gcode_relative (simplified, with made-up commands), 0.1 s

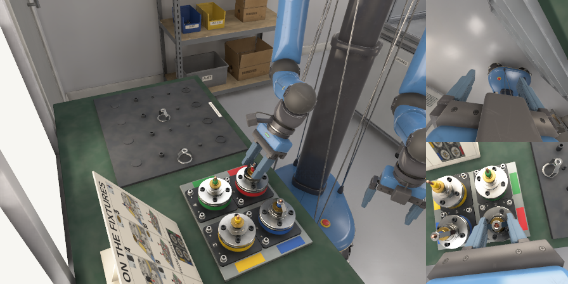R 560 -105 91, 37 -28 -88, -60 -80 0, 43. L 477 240 46, 0 0 -100, 0 -100 0, 94. Base. Camera 1133 81 704, -66 -36 -66, -49 87 2

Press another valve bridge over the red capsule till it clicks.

T1 G91 G1 X0.1 Y0.0 Z-1.8 A0.0 B0.0 C0.0 S33.4
